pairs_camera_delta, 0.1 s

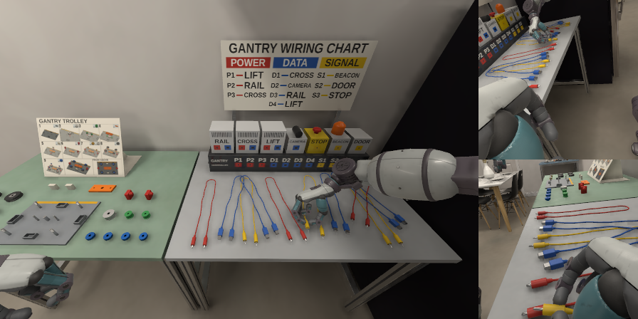R 253 246 639, -17 99 3, -96 -17 23, 0, tips 24 42 133, 31 69 136, 9 56 78. L -413 314 352, 13 91 41, -86 31 -41, 11, tips 24 -36 133, 26 -81 135, 8 -54 93. Base. Head 0 37. Camera 605, 0 -80 -60

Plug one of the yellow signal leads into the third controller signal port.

R: position x=+10 y=-24 z=-8 rotation rx=+0.0 ry=+6.4 rz=+4.8 thumb thumb_x=+1 thumb_y=+9 thumb_z=-4 index index_x=-2 index_y=-9 index_z=-5 middle middle_x=+0 middle_y=+0 middle_z=+0 | L: position x=+0 y=+0 z=+0 grip=-1 thumb thumb_x=+0 thumb_y=+0 thumb_z=+0 index index_x=+0 index_y=+0 index_z=+0 middle middle_x=+0 middle_y=+0 middle_z=+0 | base forward=+0 left=+0 turn_left=+0.0 | head pan=-0.2 tilt=+0.0
